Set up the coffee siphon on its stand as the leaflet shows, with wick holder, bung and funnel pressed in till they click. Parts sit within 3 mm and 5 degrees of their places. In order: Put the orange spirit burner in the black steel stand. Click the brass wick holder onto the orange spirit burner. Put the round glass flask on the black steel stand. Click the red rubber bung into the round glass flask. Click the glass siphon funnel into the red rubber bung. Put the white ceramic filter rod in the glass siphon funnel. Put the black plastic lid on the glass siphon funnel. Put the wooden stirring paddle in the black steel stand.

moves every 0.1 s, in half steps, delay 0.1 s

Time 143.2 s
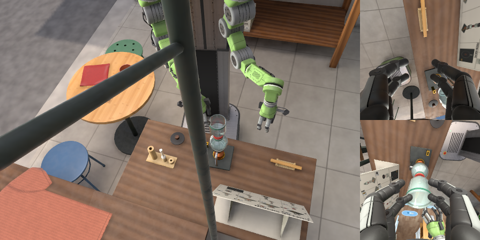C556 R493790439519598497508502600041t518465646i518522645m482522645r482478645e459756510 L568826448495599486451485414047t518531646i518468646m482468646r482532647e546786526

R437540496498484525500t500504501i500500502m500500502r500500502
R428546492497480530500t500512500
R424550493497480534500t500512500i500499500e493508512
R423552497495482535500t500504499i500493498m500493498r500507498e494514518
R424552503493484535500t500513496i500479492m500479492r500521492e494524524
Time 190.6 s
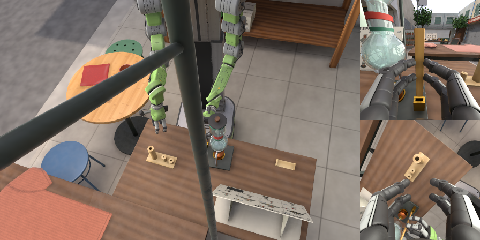C556 R434823453489598481467514593040t518472647i518528647m482528646r482472646e438786539 L491850452474501403403502526012t519513646i518485646m482486646r482514646e540806568

hold
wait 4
R503498503 L501500504
hold
R501500502
hold
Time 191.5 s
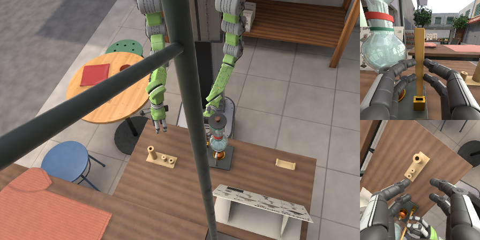C556 R434823453489598481467514593040t518472647i518528647m482528646r482472646e438786539 L491850452474501403403502526012t519513646i518485646m482486646r482514646e540806568

hold
L501504504498500499500
L503508505
L503506505499502498500
L501502504
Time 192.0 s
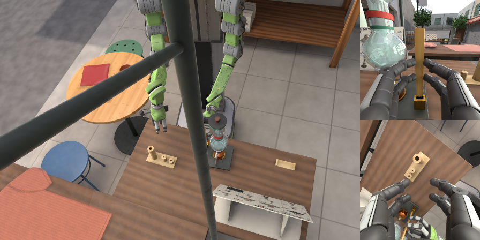C556 R434823453489598481467514593040t518472647i518528647m482528646r482472646e438786539 L492851452474500403403503526012t519513646i518485646m482486646r482514646e540806567

L501500502500500500500
hold
hold
L499500502
L499502502
L501504504
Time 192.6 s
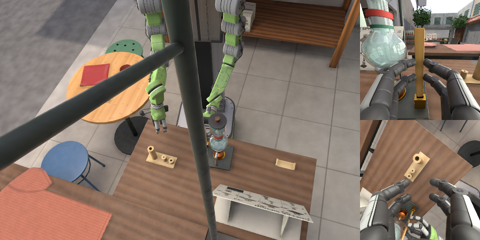C556 R434823453489598481467514593040t518472647i518528647m482528646r482472646e438786539 L492852452474501404404503526012t519513646i518485646m482486646r482514646e540806567

L501506504
L501508502
L500508500
L501504502
hold
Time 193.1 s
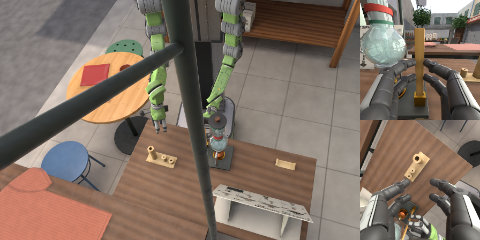C556 R434823453489598481467514593040t518472647i518528647m482528646r482472646e438786539 L492854453474501404404503526012t519513646i518485646m482486646r482514646e539807566

L499500502
hold
hold
L501498502
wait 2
L501508502
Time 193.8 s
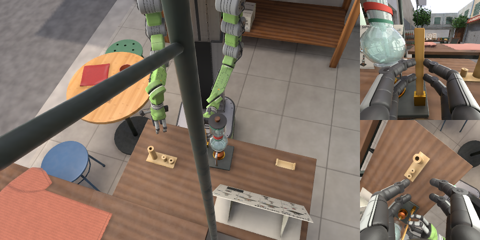C556 R434823453489598481467514593040t518472647i518528647m482528646r482472646e438786539 L492854453474501404404503526012t519513646i518485646m482486646r482514646e539807566

L501518502
L500522500
L500520500
L501518502
L498514501
